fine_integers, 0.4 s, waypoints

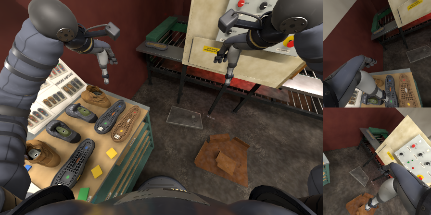R 465 -206 389, 0 0 -100, 100 0 0, 96, tips 15 -12 123, 21 106 124, 4 106 125, -13 107 122, -28 104 102. L 506 195 356, 0 0 -100, -100 0 0, 96, tips 15 12 123, 21 -106 124, 4 -106 125, -13 -107 122, -28 -104 102. Base. Head 0 54. Camera 123 0 642, 59 0 -81, 0 -100 0
46539,-20554,38874,-22208,-22207,6,9600,1494,-1199,12308,2112,10566,12424,395,10619,12530,-1255,10669,12162,-2816,10436,10223,50584,19505,35581,22215,-22210,-9,9600,1501,1198,12309,2111,-10566,12424,396,-10619,12530,-1256,-10691,12154,-2816,-10436,10223,0,0,0,9,9416

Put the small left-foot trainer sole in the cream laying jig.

46529,-20630,38890,-22220,-22211,6,9600,1493,-1193,12310,2113,10562,12425,393,10616,12531,-1256,10666,12164,-2816,10434,10224,50579,19599,35538,22213,-22213,-3,9600,1501,1198,12309,2111,-10565,12424,396,-10619,12530,-1256,-10691,12154,-2816,-10436,10223,-7,-1,2427,10,9417
